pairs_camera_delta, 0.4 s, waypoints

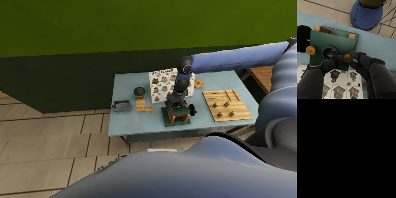R 185 55 819, 1 54 84, -96 24 -15, 15, tips 0 -19 177, 15 18 178, -15 19 178. Base. Camera 894, 0 -54 -84

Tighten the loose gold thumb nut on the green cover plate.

position x=+0 y=+2 z=+0 rotation rx=+0.0 ry=+16.5 rz=+25.6 grip=-15 thumb thumb_x=+0 thumb_y=+2 thumb_z=+0 index index_x=+0 index_y=-1 index_z=+1 middle middle_x=+0 middle_y=-3 middle_z=-1 | base forward=+0 left=+0 turn_left=+0.0
